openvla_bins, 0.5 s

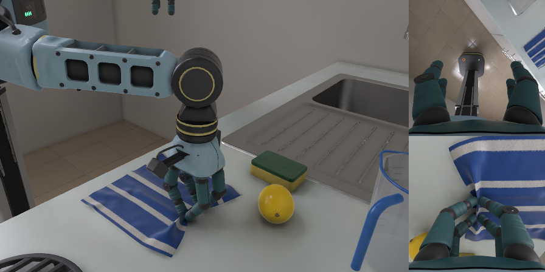R -16 116 520, -4 89 46, -78 -32 55, 0, tips 19 -6 132, 19 9 131, -19 8 132, -19 -7 132. L -101 -322 776, -4 89 46, 9 46 -88, 112, tips 19 66 131, 19 -66 131, -19 -66 131, -19 66 131. Camera 359, 4 -89 -46

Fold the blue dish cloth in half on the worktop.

122 102 121 127 129 127 0 128 128 128 128 128 128 128 128 128 128 128 128 129 128 128 128 128 128 255 128 128 128 128 128 128 128 128 128 128 128 128
